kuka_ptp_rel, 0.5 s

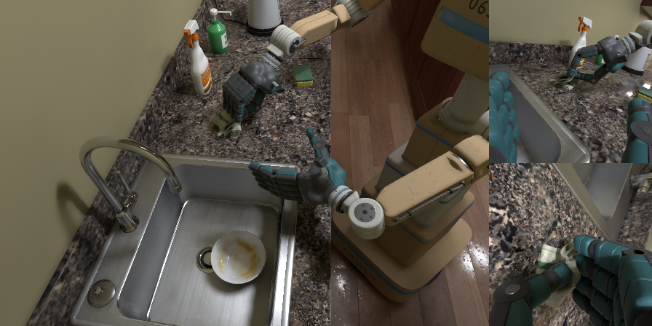R joints -2 39 103 -151 51 -161, 568 -453 942, 74 -4 -67, 66 -12 74, 0, tips 0 -11 176, 43 15 183, 14 15 183, -14 15 183, -43 15 183. L joints 48 -4 26 91 -74 -5, 594 -168 989, 0 -99 -11, -97 -2 23, 156, tips 0 97 180, 43 -93 183, 14 -93 183, -14 -93 183, -43 -93 183. Torso joints 636. Camera 974 258 1650, -32 -56 -77, -81 58 -8

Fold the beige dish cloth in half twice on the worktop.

R: PTP_REL {A1 -3.88, A2 -0.25, A3 1.87, A4 -0.83, A5 -2.19, A6 -0.20}
L: PTP_REL {A1 0.03, A2 0.01, A3 -0.06, A4 0.02, A5 0.00, A6 -0.02}
